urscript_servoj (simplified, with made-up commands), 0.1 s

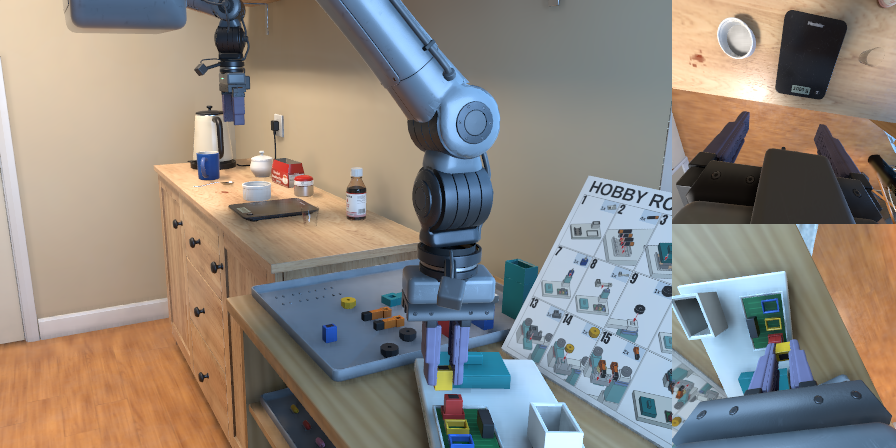R joints 29 85 -80 79 -39 5 18, 249 -645 91, 1 1 -100, -92 38 0, 19. L joints 5 91 -21 118 -75 -6 117, 319 472 282, 0 0 -100, 0 -100 0, 94. Torso joints 742. Base. Camera -132 -1178 441, 40 88 -26, 91 -42 0
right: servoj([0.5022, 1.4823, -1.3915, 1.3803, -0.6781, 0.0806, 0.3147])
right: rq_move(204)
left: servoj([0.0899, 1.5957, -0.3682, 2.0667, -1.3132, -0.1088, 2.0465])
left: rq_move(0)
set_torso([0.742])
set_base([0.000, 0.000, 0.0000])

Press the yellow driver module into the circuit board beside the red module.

right: servoj([0.4950, 1.4328, -1.3884, 1.2541, -0.6762, 0.1277, 0.3103])
right: rq_move(255)
set_base([0.000, 0.000, 0.0004])
